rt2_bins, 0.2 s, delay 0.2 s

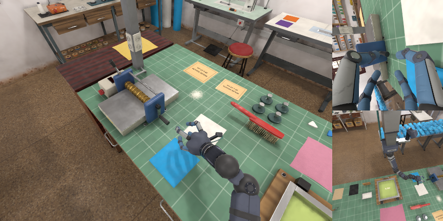R 457 -364 953, 85 -25 -47, -12 78 -62, 54, tips 0 -35 147, 35 0 146, 0 35 147, -35 0 147. Base. Head -44 51. Camera 255 -53 1550, 45 -44 -78, -70 -72 0

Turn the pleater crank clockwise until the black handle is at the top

0 133 127 123 128 128 128 162 128 128 128 128 128 128 128 128 128 128 128 128 128 128 128 128 128
